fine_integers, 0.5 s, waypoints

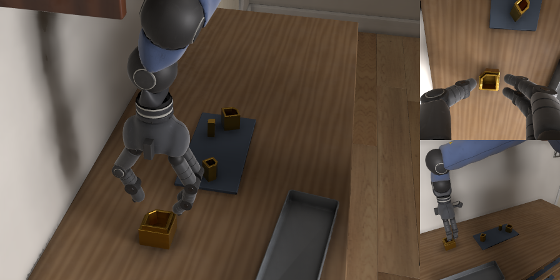R 779 -11 94, 0 0 -100, -99 13 0, 56, tips 0 -40 177, 15 38 178, -15 38 178. Camera 635 784 833, 6 -79 -61, -100 -8 1
77936,-1051,9369,20669,-23652,19,5583,0,-3989,17667,1517,3848,17813,-1517,3841,17813

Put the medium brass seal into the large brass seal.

72765,-16510,13139,13278,-28416,-30,5571,0,-3918,17662,1517,3875,17813,-1517,3868,17813
